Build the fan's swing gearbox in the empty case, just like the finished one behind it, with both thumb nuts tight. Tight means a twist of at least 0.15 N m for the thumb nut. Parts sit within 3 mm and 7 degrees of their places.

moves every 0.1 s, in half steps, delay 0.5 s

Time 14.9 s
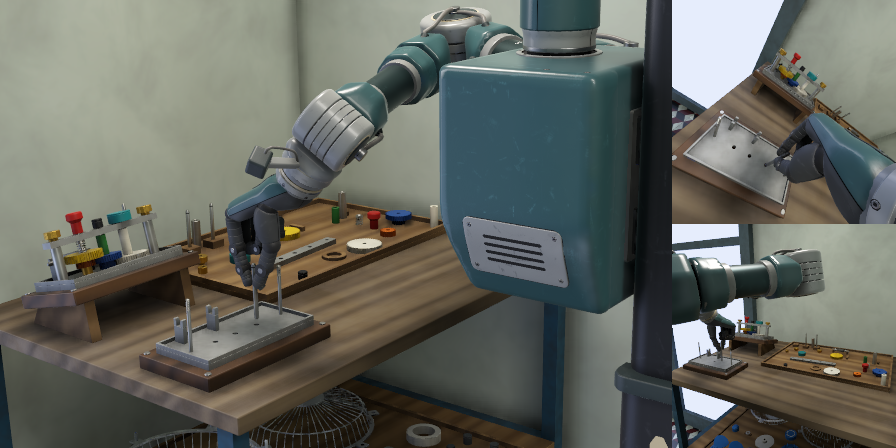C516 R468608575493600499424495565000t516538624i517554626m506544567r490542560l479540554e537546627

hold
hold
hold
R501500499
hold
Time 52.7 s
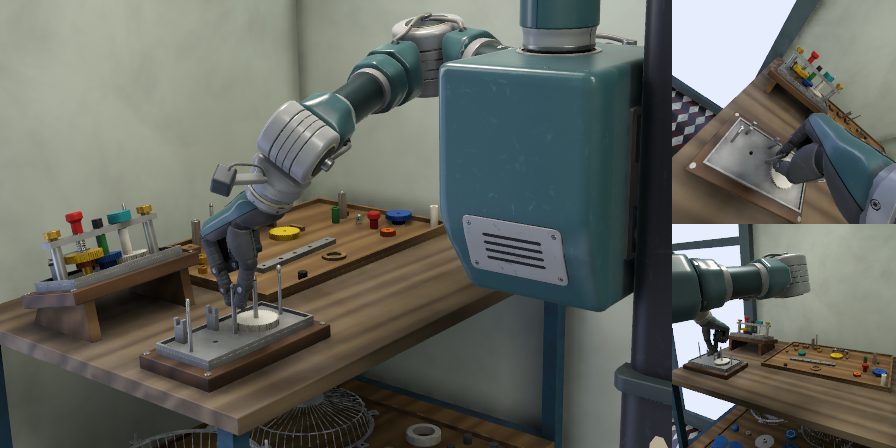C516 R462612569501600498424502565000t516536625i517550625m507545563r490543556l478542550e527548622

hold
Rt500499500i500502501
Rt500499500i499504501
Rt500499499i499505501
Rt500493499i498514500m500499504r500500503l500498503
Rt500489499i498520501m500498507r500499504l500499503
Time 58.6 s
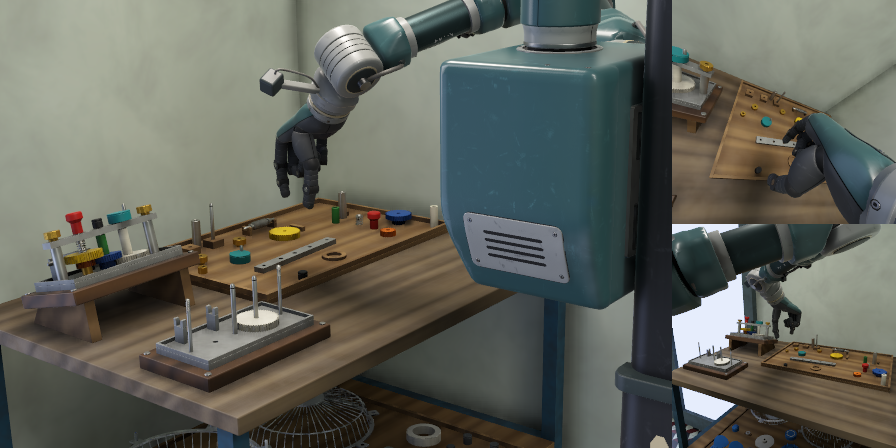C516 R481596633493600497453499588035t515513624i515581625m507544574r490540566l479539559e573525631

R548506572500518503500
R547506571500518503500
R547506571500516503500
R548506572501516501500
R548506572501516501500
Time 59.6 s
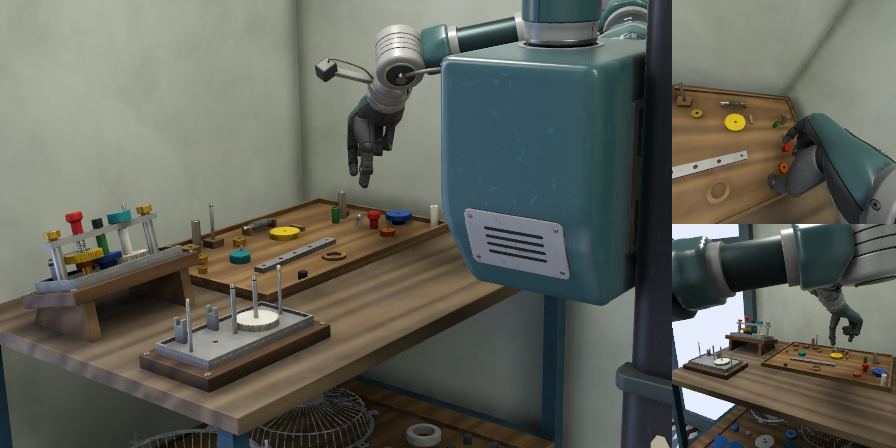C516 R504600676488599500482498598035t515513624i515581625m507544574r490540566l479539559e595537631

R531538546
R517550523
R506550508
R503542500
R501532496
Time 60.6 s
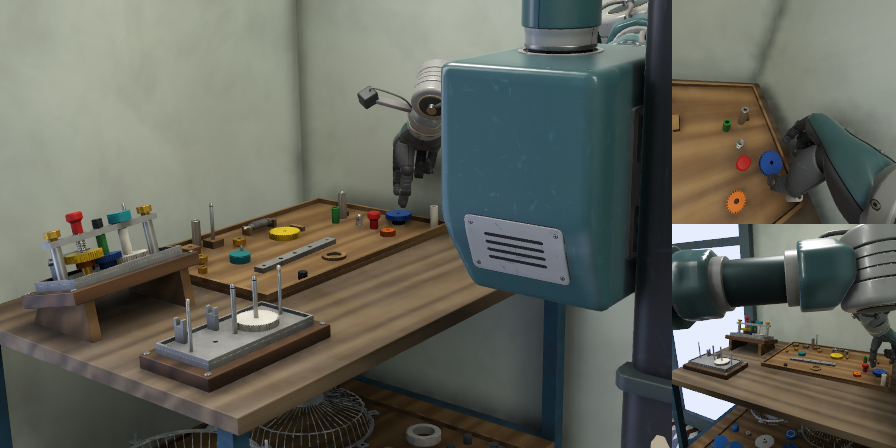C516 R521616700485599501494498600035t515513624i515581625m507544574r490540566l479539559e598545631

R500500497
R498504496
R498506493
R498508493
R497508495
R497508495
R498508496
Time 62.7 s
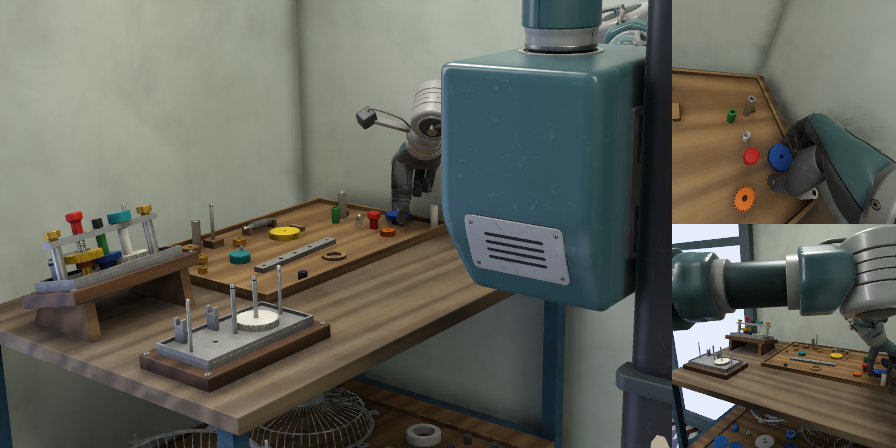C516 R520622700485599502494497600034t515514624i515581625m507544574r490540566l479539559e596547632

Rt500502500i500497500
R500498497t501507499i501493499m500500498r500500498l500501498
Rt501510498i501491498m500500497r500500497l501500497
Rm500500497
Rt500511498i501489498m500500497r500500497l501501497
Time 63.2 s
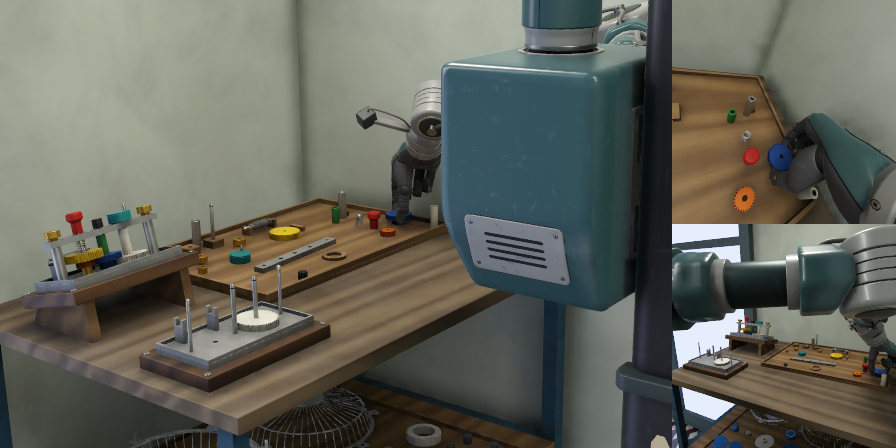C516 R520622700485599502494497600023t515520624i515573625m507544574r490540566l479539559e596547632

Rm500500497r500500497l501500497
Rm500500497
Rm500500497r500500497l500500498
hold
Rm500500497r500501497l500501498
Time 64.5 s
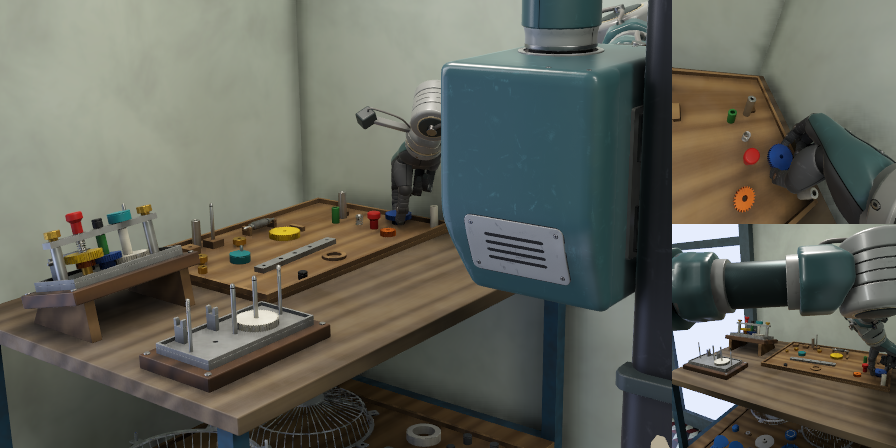C516 R520622700485599502494497600021t515522624i515572625m507544564r490541558l479540552e596547632

R499480499
R498472496
R501468496
R501462496
R495456490
R486450480
R475454465
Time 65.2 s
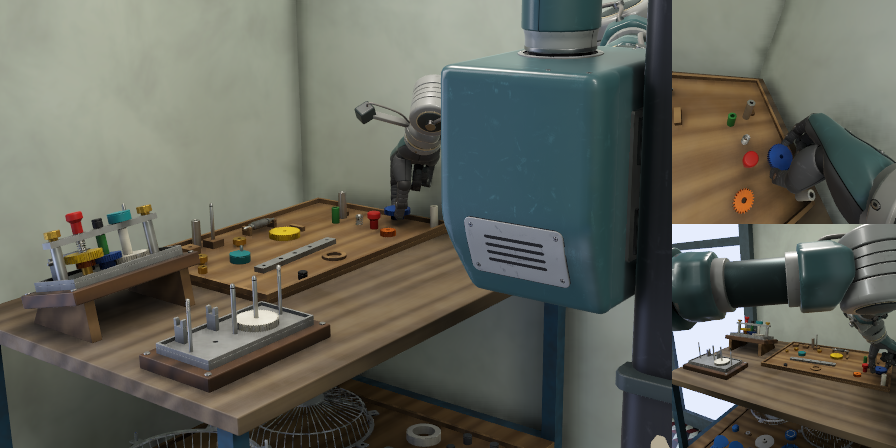C516 R519620700485599502494497600022t515522624i515572625m507545563r490542556l478542551e596546632

R463466451499498499500
R455476442499494499500
R454480435500482500500
R455480433500474500500
R458478436500470500500e497488500
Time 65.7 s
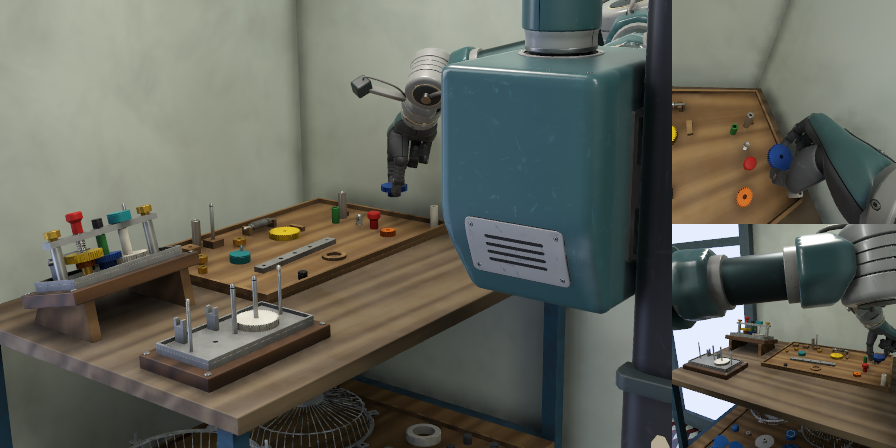C516 R517609697485599502494497600022t515522624i515572625m507545563r490542556l478542551e598543631

R457478437500470500500
R455480439500470500500
R455482439500470500500
R454480440500470500500
R452480439500468500500
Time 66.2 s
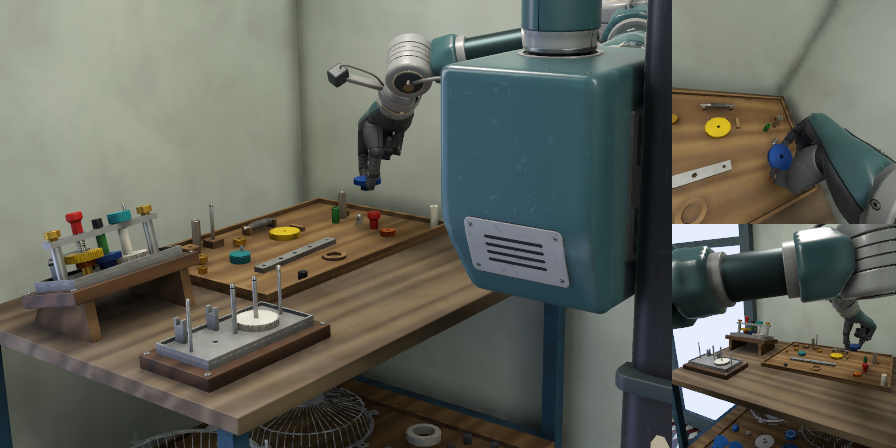C516 R505603681485599499479498598022t515522624i515572625m507545563r490542556l478542551e597541631

R451480435500468500500
R453482429499470501500e476486503
R457488427499472501500
R464492426500470500500
R470494422500470500500
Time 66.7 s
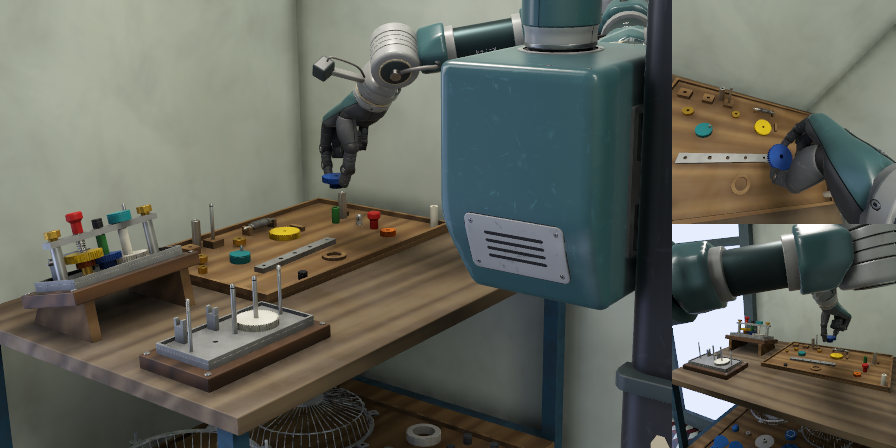C516 R493597665486599496453497588022t515522624i515572625m507545563r490542556l478542551e594539632

R471496421500470500500
R474500421500470500500
R474500421499470499500e477490501
R475496419499470499500
R477492418500470500500
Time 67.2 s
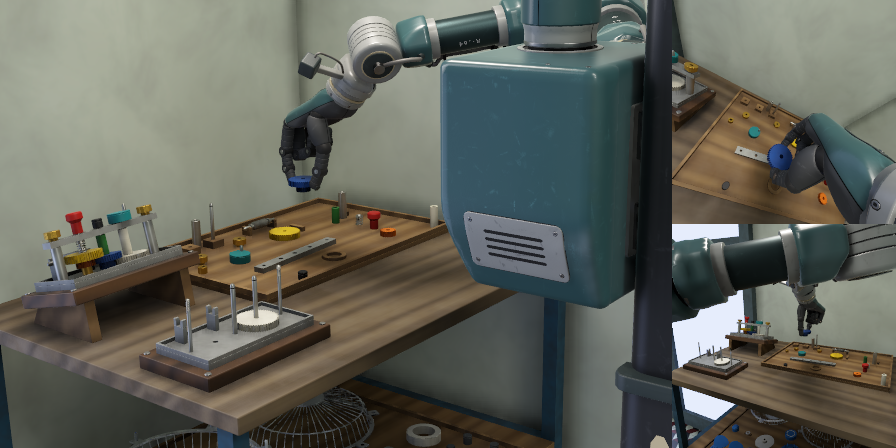C516 R481594646488599492430498571022t515522624i515572625m507545563r490542556l478542551e588536633

R476494415499470501500
R476496415499470501500
R477496418500470500500e464488498
R478496419500470500500
R477496421500470500500
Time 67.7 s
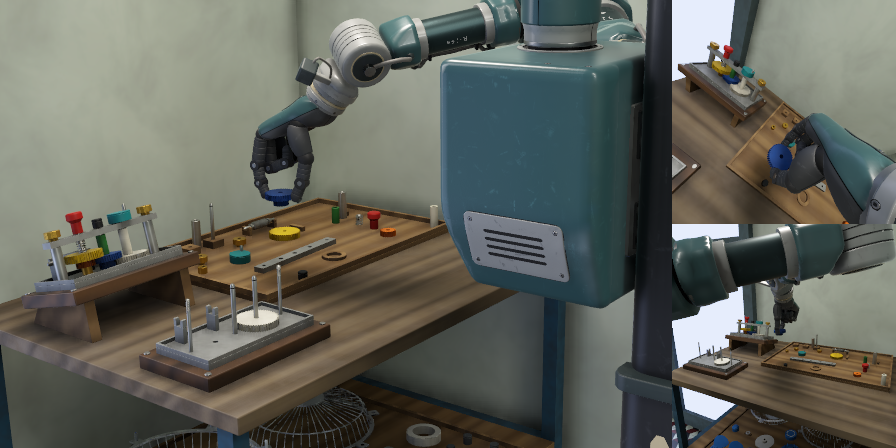C516 R474594625492599489413498548021t515522624i515571625m507545563r490542556l478542551e582533633

R475498422500470500500
R474498424500470500500
R478502422500470500500e453494493
R487504421499470501500
R493504424499474501500
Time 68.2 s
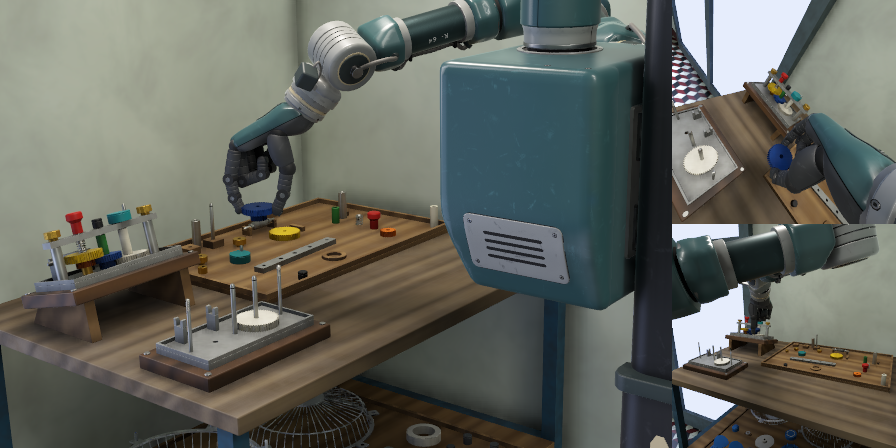C516 R468593603495599487402498522021t515522624i515571625m507545563r490542556l478542551e572531633

R496504429500480500500
R499506435500488500500
R502512443499494499500
R504516456
R501522474e484502497
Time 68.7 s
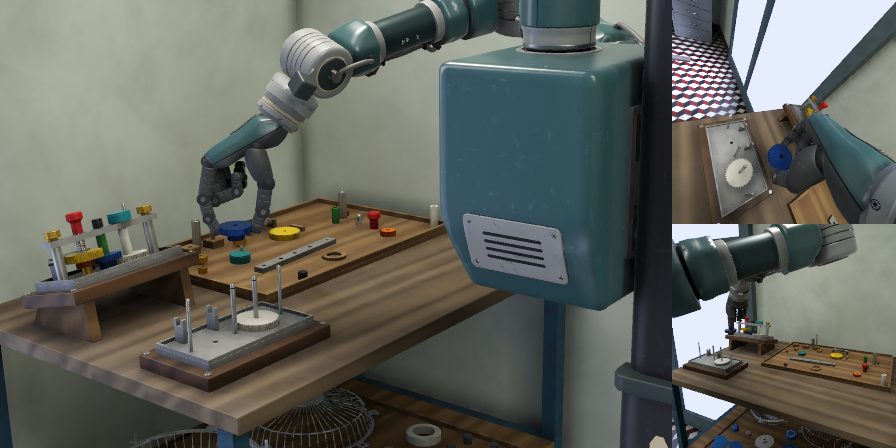C516 R462593583499599486400498494021t515522624i515571625m507545563r490542556l478542551e559529631

R501524487
R500520494
R498516496
hold
R500502497
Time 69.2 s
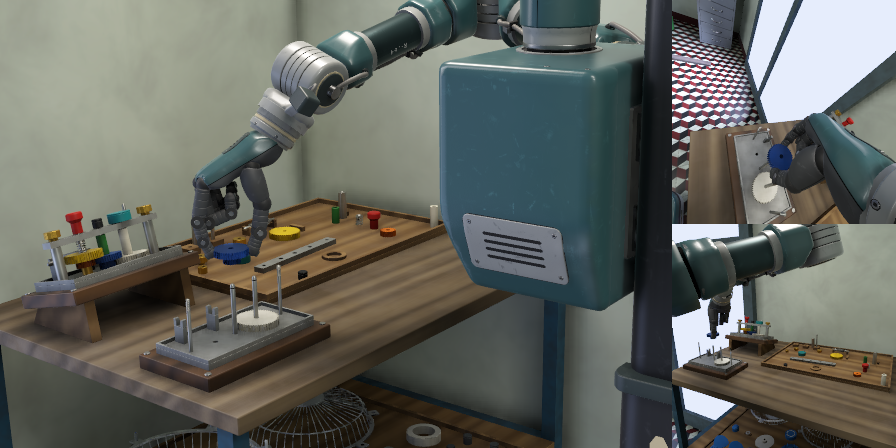C516 R462596568501599485401499486021t515522624i515571625m507545563r490542556l478542551e550530629

R501498499501500501500
hold
R500500497
hold
hold
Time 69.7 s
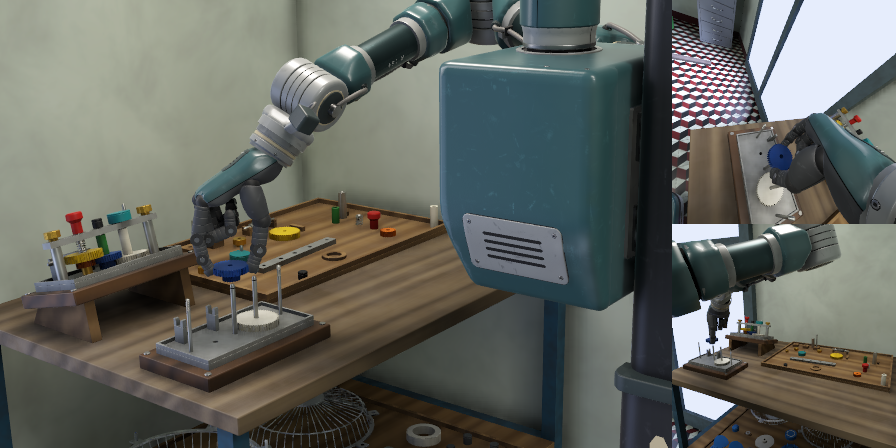C516 R462601568501599485401499486021t515522624i515571625m507545563r490542556l478542551e548531629

R501500499
R503504500
R501508499
R500508497
R498508496
R500508497
R500506497
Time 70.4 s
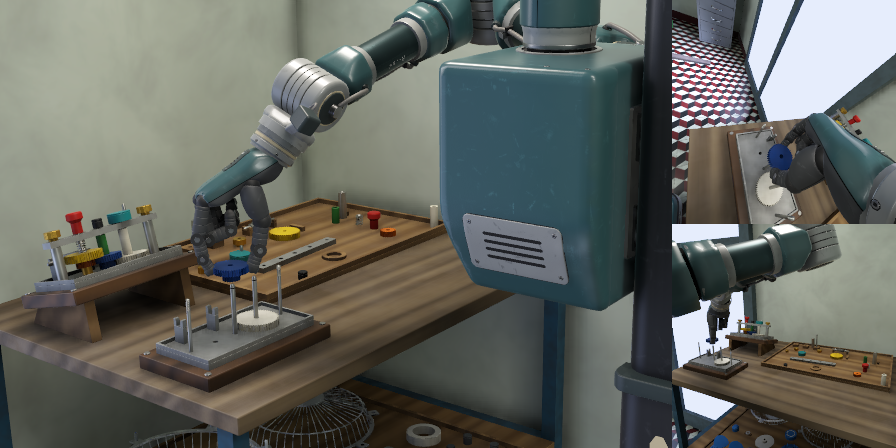C516 R462601568500599485401498486021t515522624i515571625m507545563r490542556l478542551e548531629

R500506497
R500508497
R500510497
R500510497
R500510497
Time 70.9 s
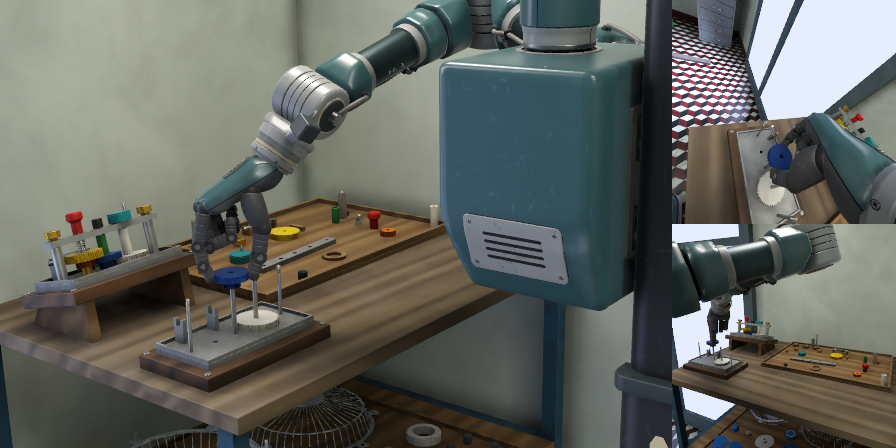C516 R462603568500599485401498486021t515522624i515571625m507545563r490542556l478542551e548533629

R501510499
R501510499
R501510496
R501510496
R501510496
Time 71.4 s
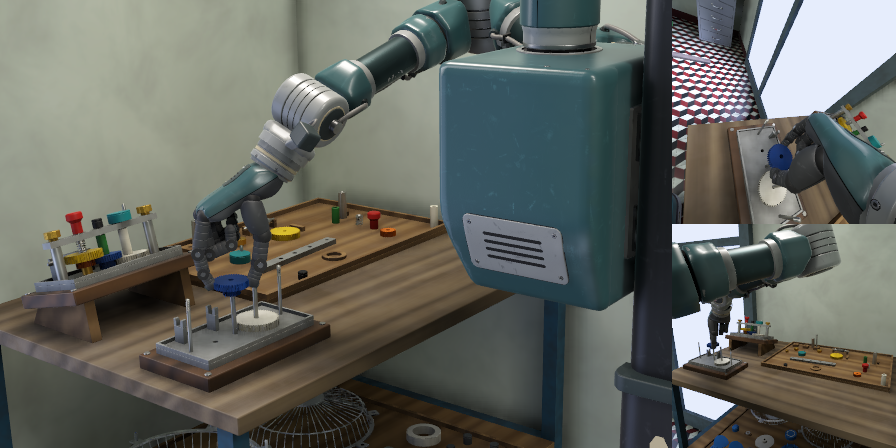C516 R462606568500599485401498486021t515522624i515571625m507545563r490542556l478542551e547534629

R501510499
R501510499
R500510497
R500512497
R501512496
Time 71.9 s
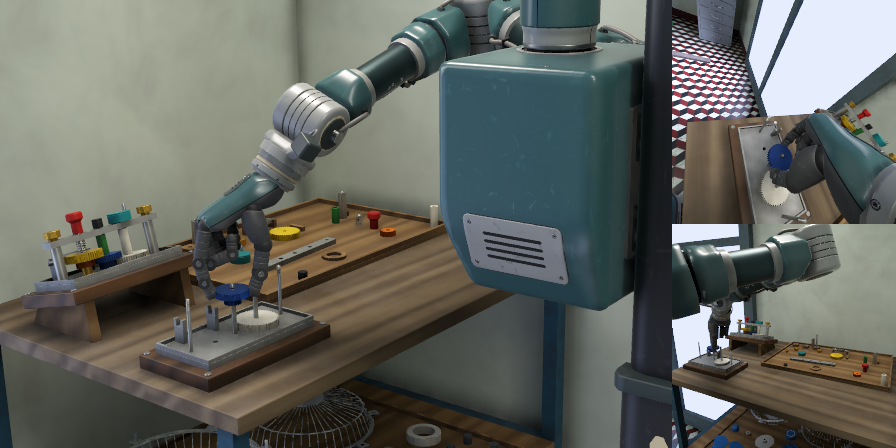C516 R462609568500599485401498486021t515522624i515571625m507545563r490542556l478542551e547536630

R501512496
R501510496
R500510497
R499510499
R499512499
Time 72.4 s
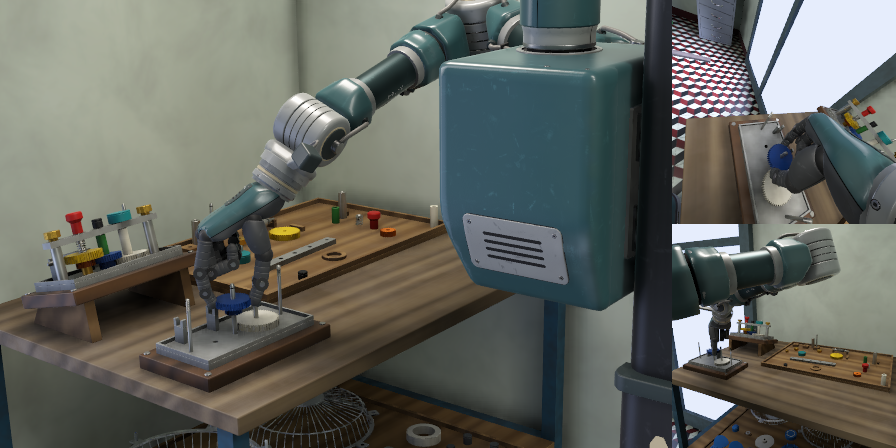C516 R462612568500599485401498486021t515522624i515571625m507545563r490542556l478542551e546538630

R500512497
R501508499
R501506499
R501506499
R500508497
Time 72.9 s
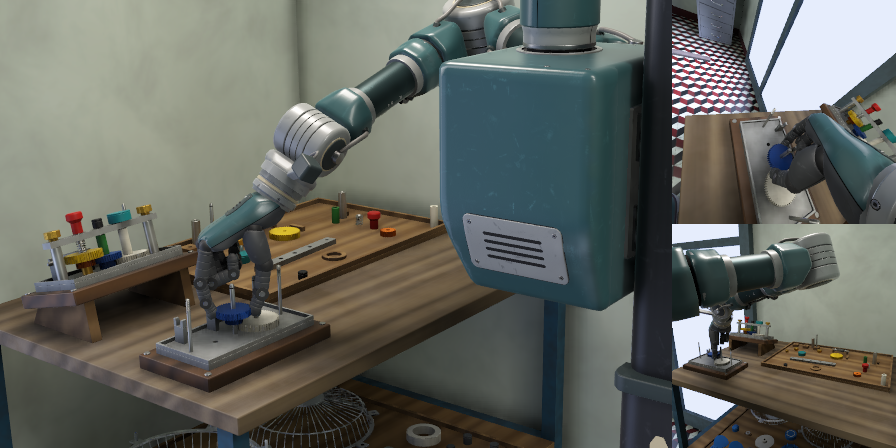C516 R462615568500599485401498486021t515522624i515571625m507545563r490542556l478542551e546541630

R500506497
R500500497
hold
hold
hold
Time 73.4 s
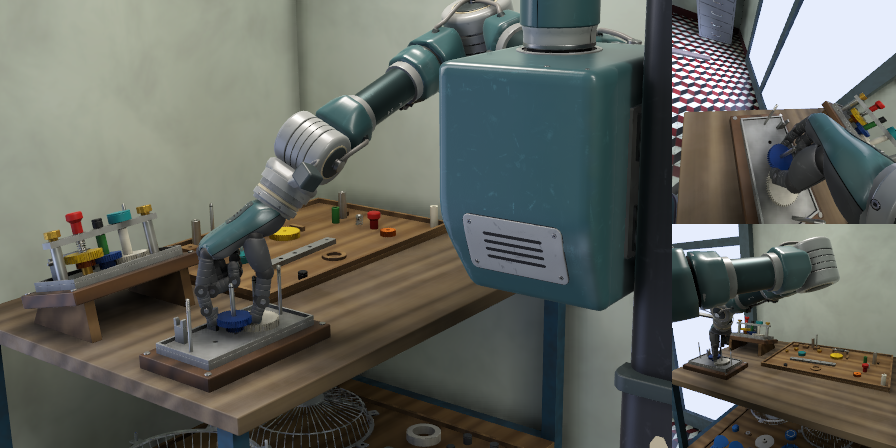C516 R462617568500599485401498486021t515522624i515571625m507545563r490542556l478542551e545542630

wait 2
R501498499t501507499i501493499
Rt500502500i500498500
Rt500499500i500501500
R500498497t500499500i500501500
Rt500498500i500502500
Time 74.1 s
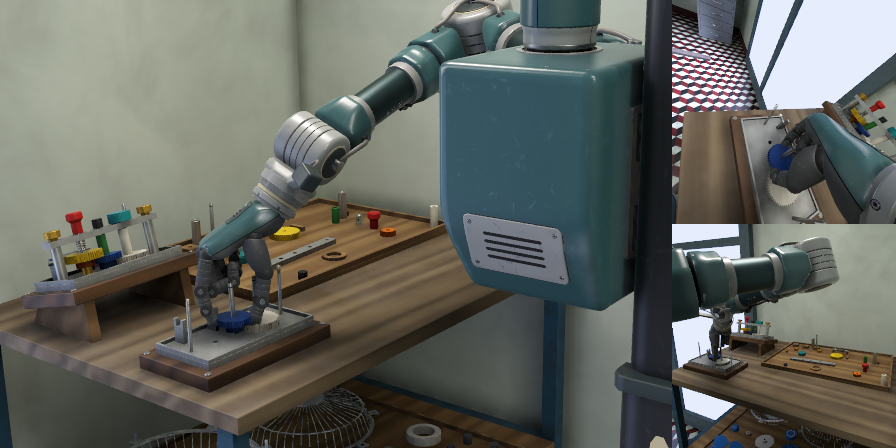C516 R462617568500599485401498486021t515522624i515571625m507545563r490542556l478542551e545543630

Rt500498500i500502500
Rt500494500i500506500m500499502r500499502l500499501
Rt500494500i500506500m500499506r500499504l500499503
R501494496l501498506
R501486496m500500506r500499507l500499504
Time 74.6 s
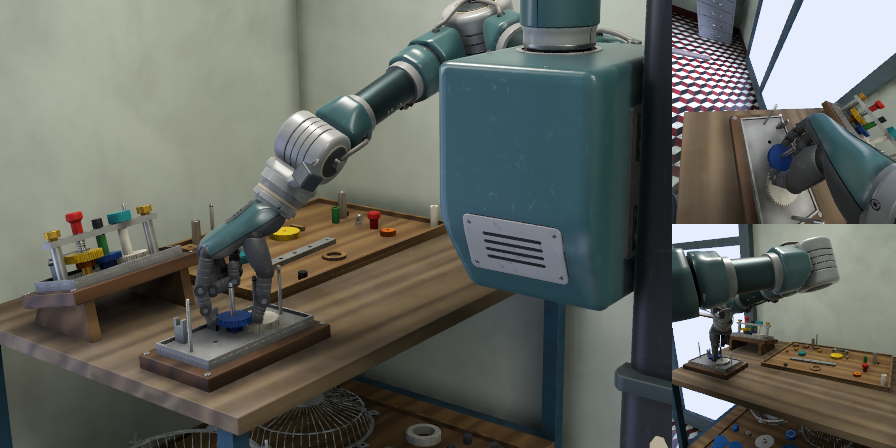C516 R462617568500599485401498486024t515520625i515573626m507545563r490542556l478542551e545542630

R500474497m499500506
R500464497r500499505l500500502
R500454497
R500450497
R500452497m500500501l500500502
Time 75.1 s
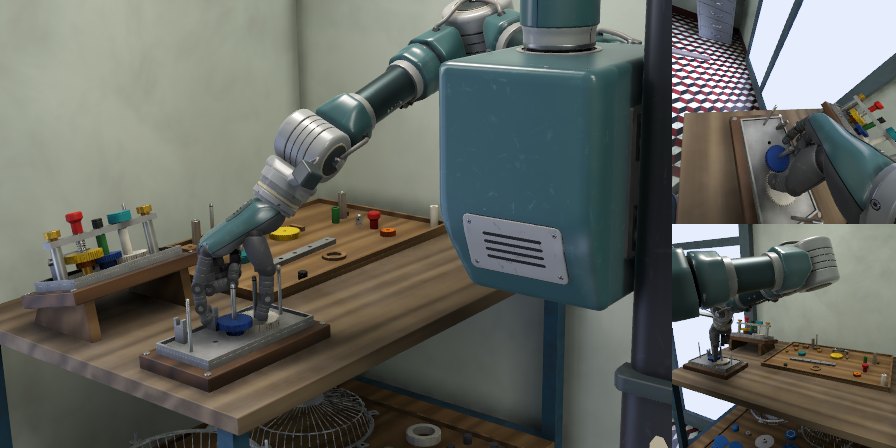C516 R462616568500599485401498486033t515514625i515580626m507544568r490541560l478540555e545542630

R500458497
R501476496
Rl501500501
R500500497
Rl501499501
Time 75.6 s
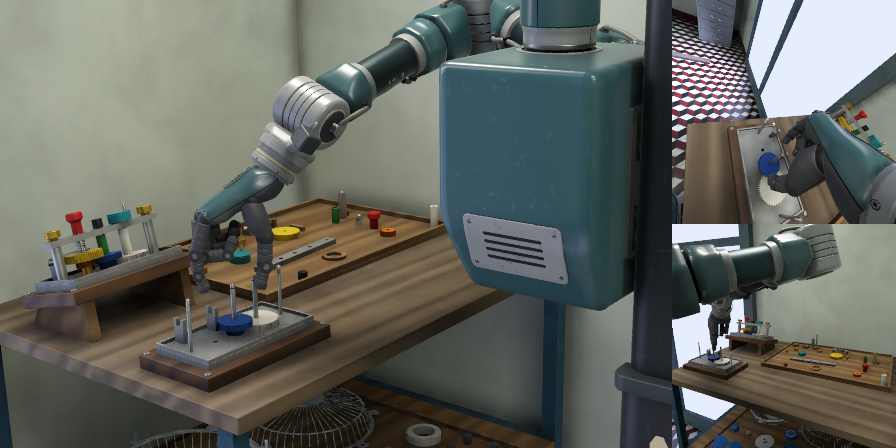C516 R462605568500599485401498486034t515513625i515580626m506544573r490540566l478540557e547536630

hold
hold
R500500497
hold
hold
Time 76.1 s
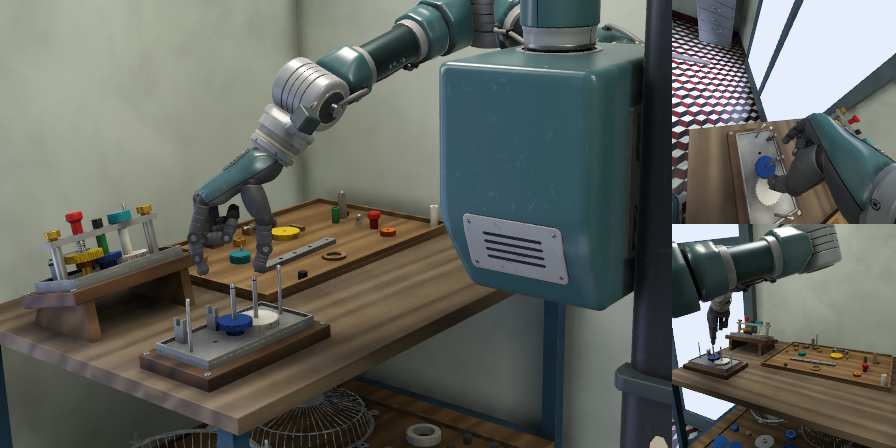C516 R462601568500599485401498486034t515513625i515580626m506544574r490540566l479539559e548533629

R499498507500504500500t500506500i500494500
R498494520501508499500t500511500i500488500
R501490535503510500500t500503500i500497500
R503490548503514500500t501508499i501492499m500500498r500501498l500501498e527490505
R502488564504518498500t500502500i500496500m501500500r501500500l500501500
R503484575504522498500t500504500r500500501
R502480582504524498500t500499500i500499500m500500501r500500501l500499501
R502480585504526498500t500506499i500494499m500500499r500500499l500500499
R498486584505526497500t500502500i500500499m499500500r500501500l500499500
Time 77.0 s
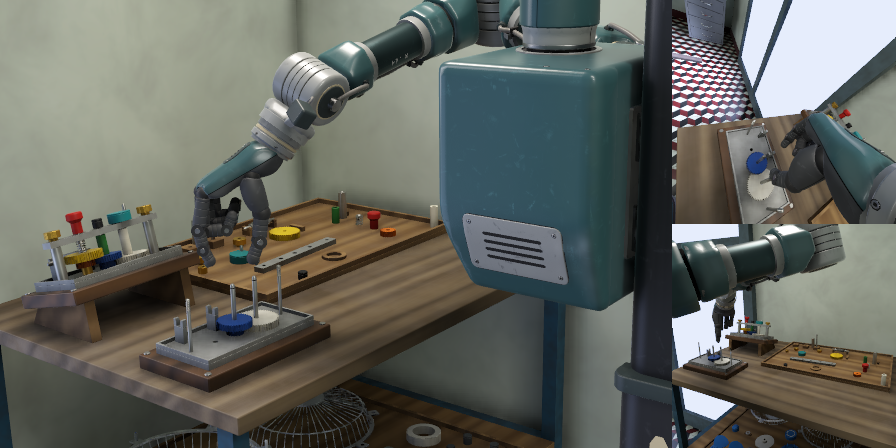C516 R462599574500599486400498492023t515520625i515573626m506544574r490540566l479539560e551532630

R495492584505526497500i499501500r500500501
R491496586507526498500m500500501r500500501e511496499
R490500587506526500500
R491500586504526498500
R492502584505526497500
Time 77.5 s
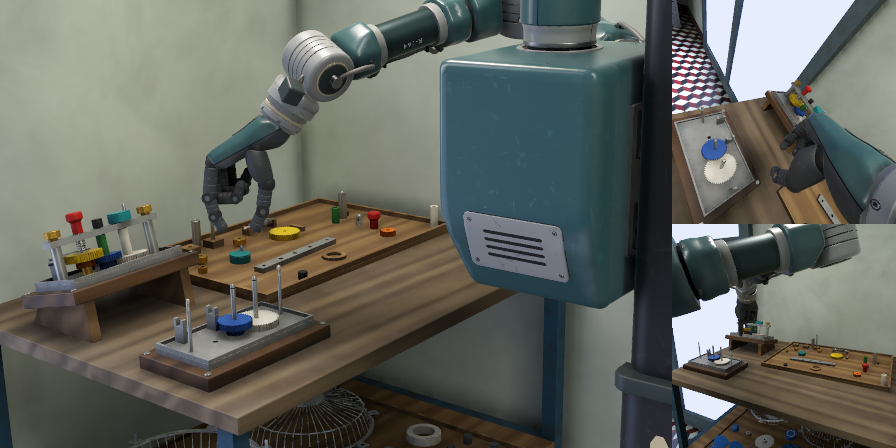C516 R463595596499599490401500514015t515525624i516566625m506543573r490540565l479539559e561530632

R489500584507524498500
R484498585506524500500
R484498587506526500500e481498497
R487498587507526498500
R485500586507524498500
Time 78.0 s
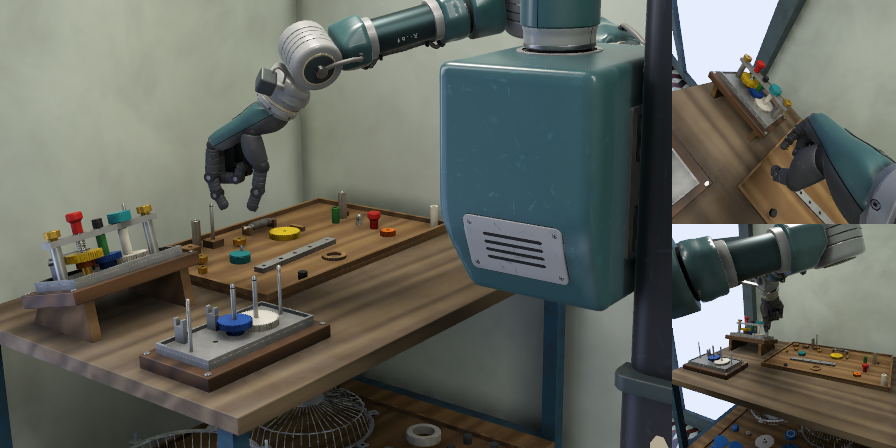C516 R460595621499600494407501538016t515525624i515568625m506543574r490540566l479539560e564530632

R481504585504522498500
R474506581503514500500
R468508578
R465514573
R463522566
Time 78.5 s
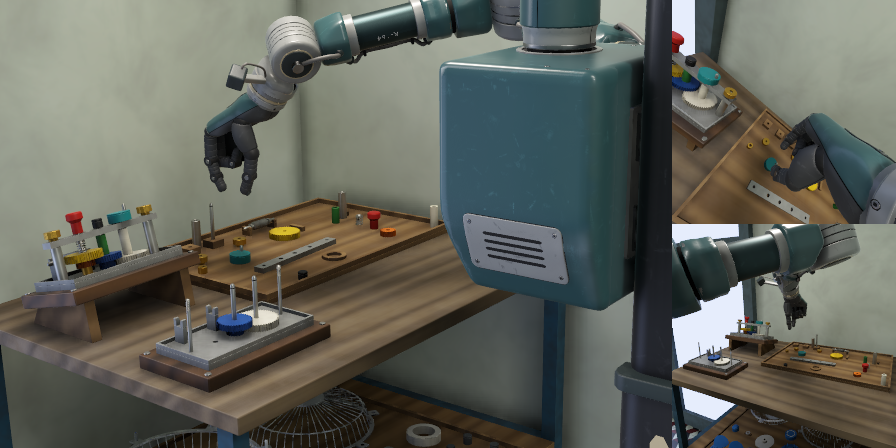C516 R457595645500600499419500558016t515525624i515568625m506543574r490540566l479539560e560530632

R468530552
R478538537
R490542520
R496544507
R501538499
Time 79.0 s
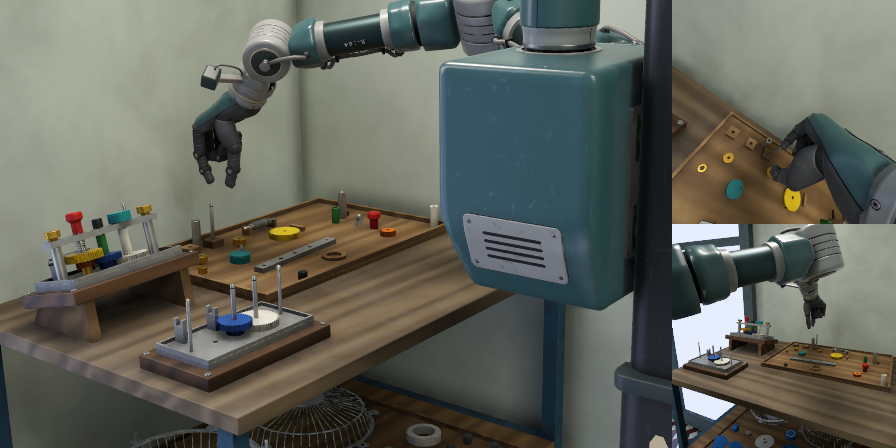C516 R449598668500600500424501565016t515525624i515568625m506543574r490540566l479539560e549536630

R501530496
R501524496
R500516494
R500506494
R501502496
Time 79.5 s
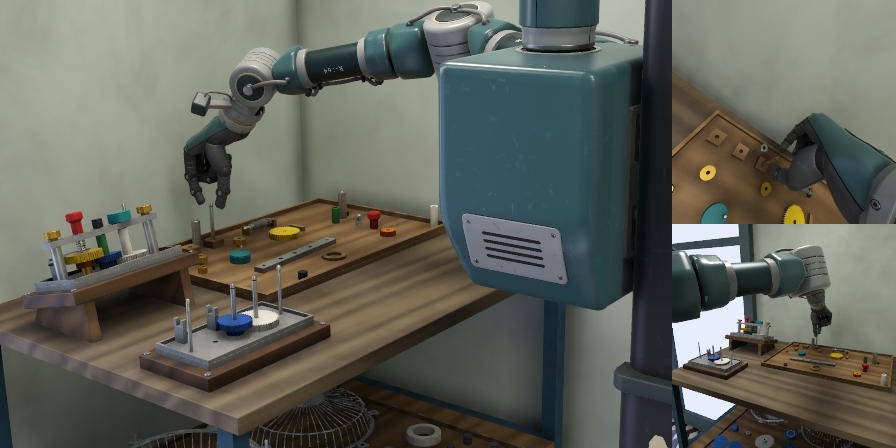C516 R444609676500600500424500565016t515525624i515568625m506543574r490540566l479539560e539545628

hold
hold
hold
hold
R501496496
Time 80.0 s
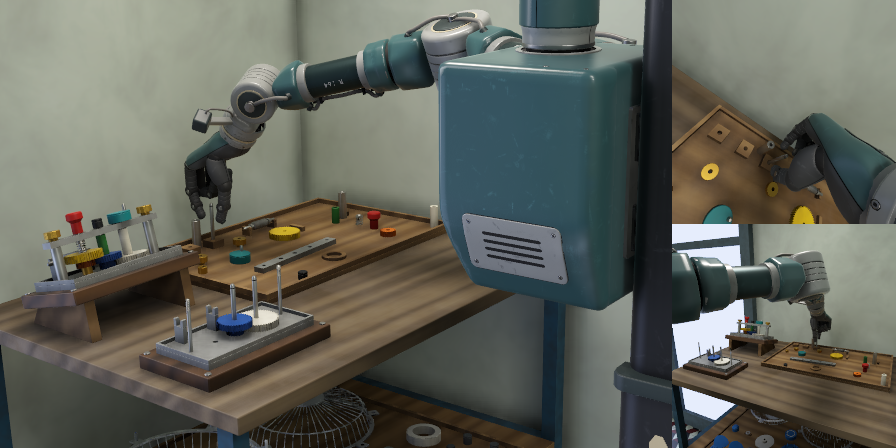C516 R444614675500600500424500565016t515525624i515568625m506543574r490540566l479539560e539548628

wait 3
R504498496t500506500i500495500
hold
R504498496i500494500
R503498497t500505500i501494500
Rt500504500i501494500
Rt500504500i501494500
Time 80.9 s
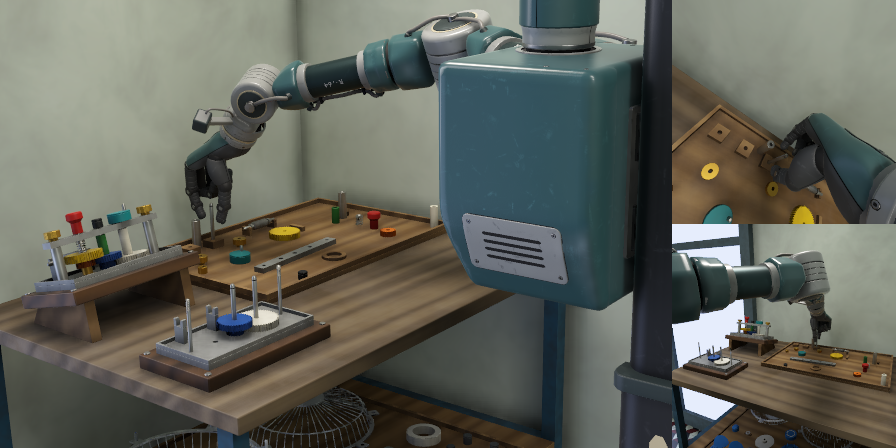C516 R444614675500600500424500565016t515525624i515568625m506543574r490540566l479539560e539548628

Rt500505500i501494500
Rt500505500i501494500
Rt500505500i501494500
Rt500501499i500497499
Rt500505498i500494498m500500499r500500499l500501499
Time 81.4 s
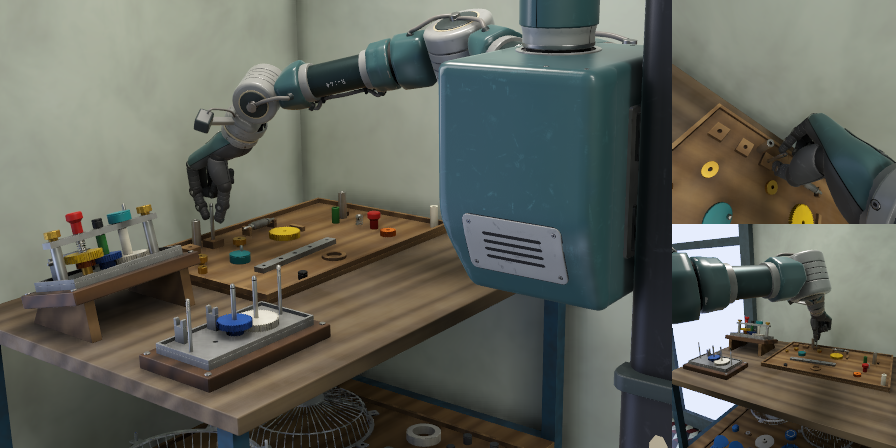C516 R445614675500600500424500565004t515533625i516560626m506543574r490540566l479539560e539548628

Rt501509496i501491496m500500497r500500497l501500497
Rt501510497
Rm500500497r500500497l501501497
Rm500500497r500500497l501501497
Rm500500497r500500497
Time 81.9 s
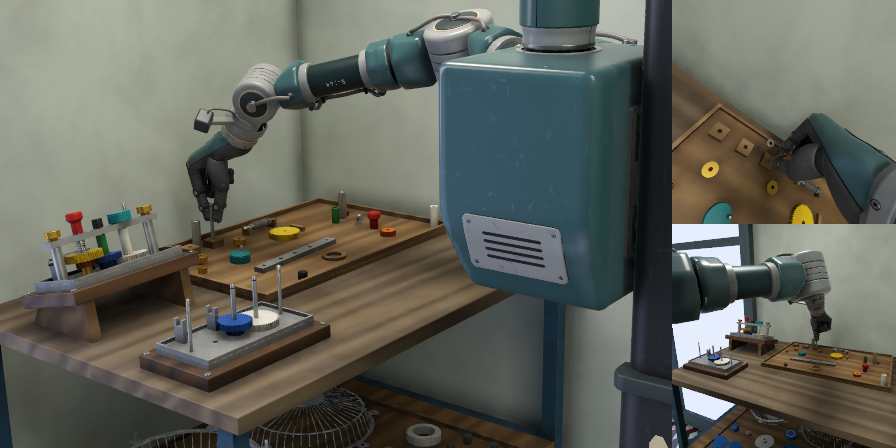C516 R445614675500600500424500565000t515537625i517555626m506543574r490540566l479539560e539548628

Rm500500497r500500497l500500498
R501492496
R500486497m500500497r500501497l500500498
R500478497
R500472494
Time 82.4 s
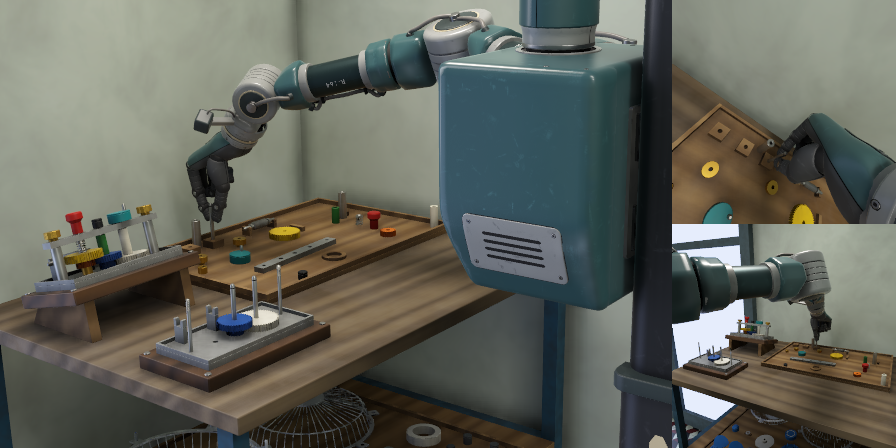C516 R445614675500600500424500565000t515538624i516554625m506544570r490540562l479540556e539548628

R500464494m500500497r499501498l500501499
R501460496
R501454496
R502448494m500501499r500501499l500501499
R507446480e511466499
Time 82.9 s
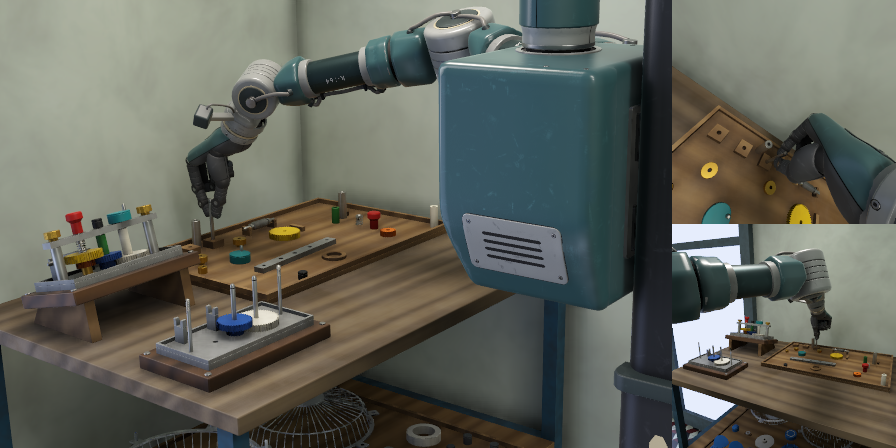C516 R445612675500600500424500565000t515538624i516554625m507544566r490541558l479540553e540547628

R513450461
R521462441
R525478429
R528488423
R529492422
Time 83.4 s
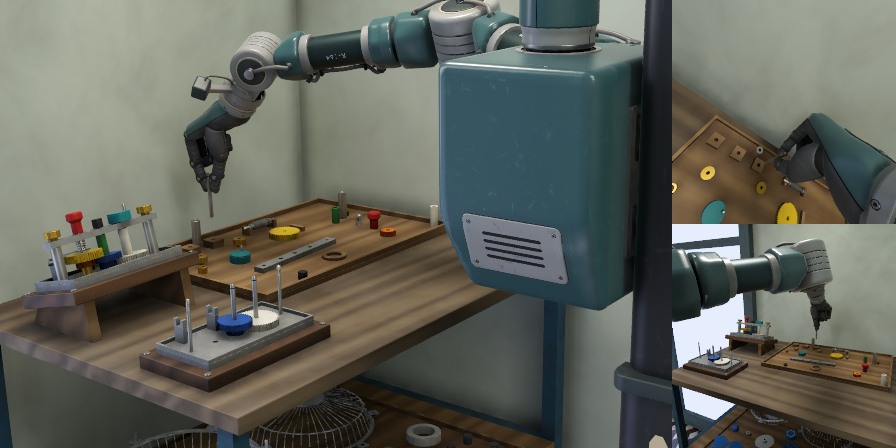C516 R445601675500600501424500565000t515538624i516554625m507544563r490542557l478541552e541542628

R529490422
R528488423
R525488423
R527492425
R529488425
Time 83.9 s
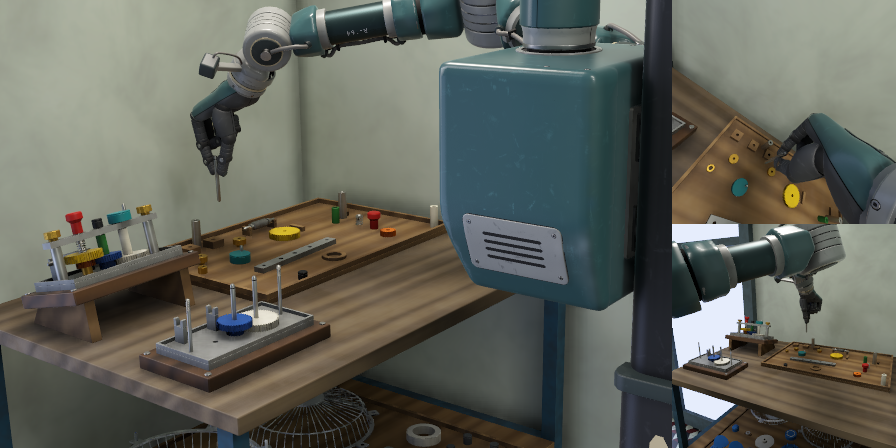C516 R450592660500600501424499565000t515538624i516554625m507545563r490542556l478542551e551532630

R531486423e517478496
R525486421
R516492418
R505496422
R495496424
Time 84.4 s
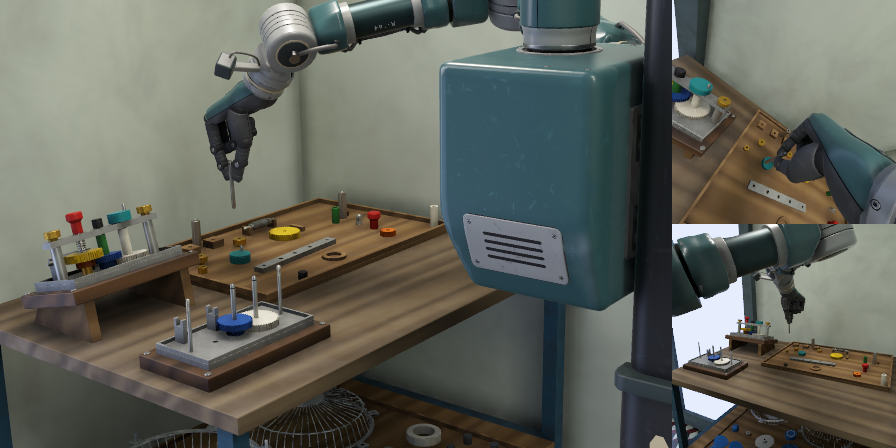C516 R458590639500600501424499565000t515538624i516554625m507545563r490542556l478542551e559527630

R488498423
R482500420
R481502419e448484478
R482502420
R484502419
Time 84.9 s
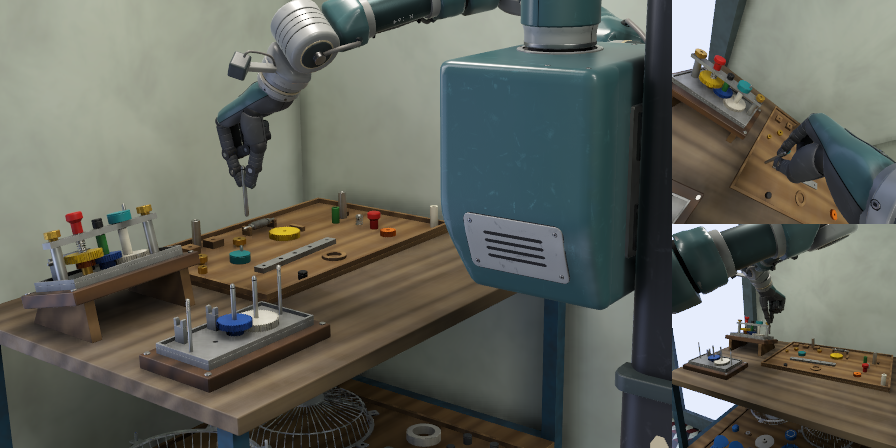C516 R463587619500600501424499565000t515538624i516554625m507545563r490542556l478542551e560521629

R484502419
R482502420
R482500420
R485502420
R488504420e446488458
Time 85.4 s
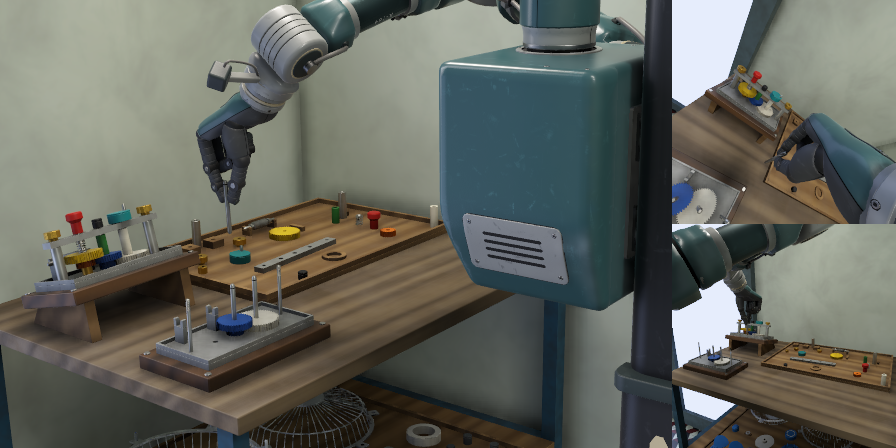C516 R459587598500600501424499565000t515538624i516554625m507545563r490542556l478542551e547517624

R501510426
R513518434
R517534454
R511548472
R505552488
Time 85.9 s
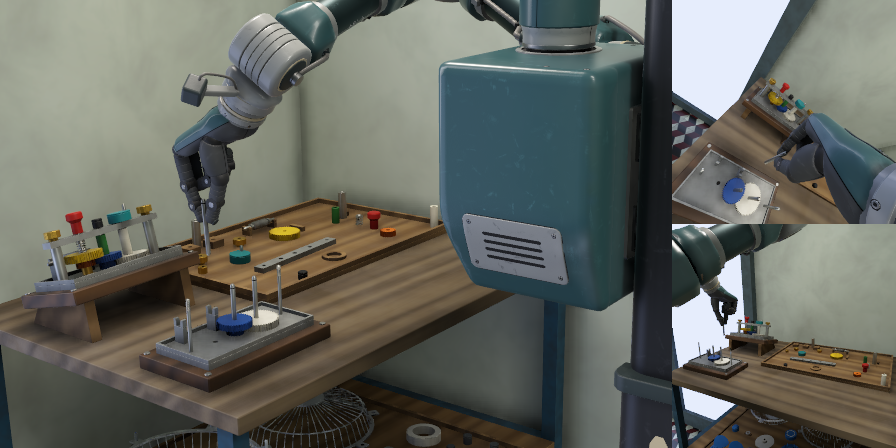C516 R454588577500600501424500565000t515538624i516554625m507545563r490542556l478542551e532515615

R504548496
R503538497
R503530497
R503524497
R503516497
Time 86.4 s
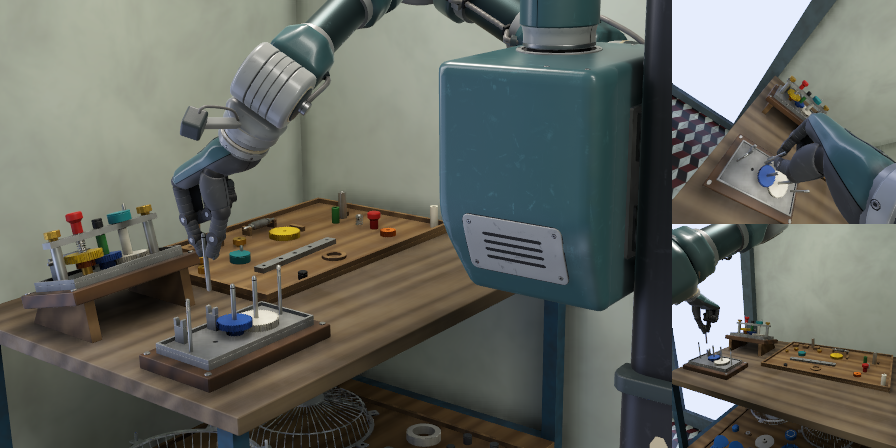C516 R456595562500600501424499565000t515538624i516554625m507545563r490542556l478542551e522516608

hold
R501502496
hold
hold
hold
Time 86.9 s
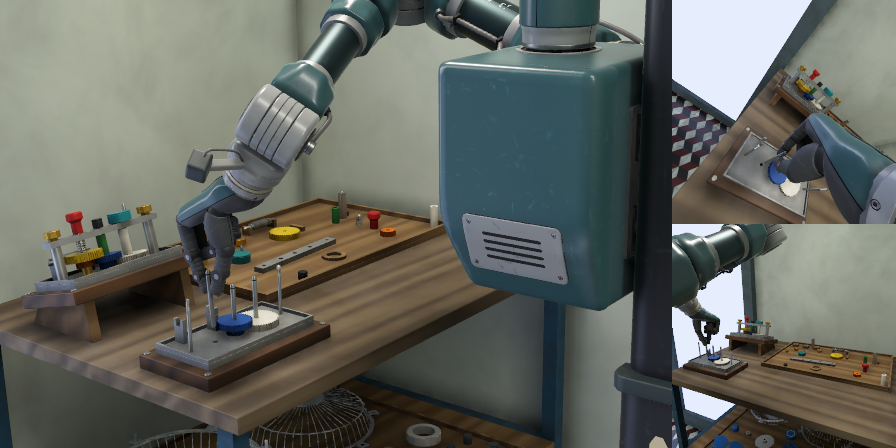C516 R457605562500600500424500565000t515538624i516554625m507545563r490542556l478542551e518521608

hold
R500500500
hold
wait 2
R500500497
R500504497
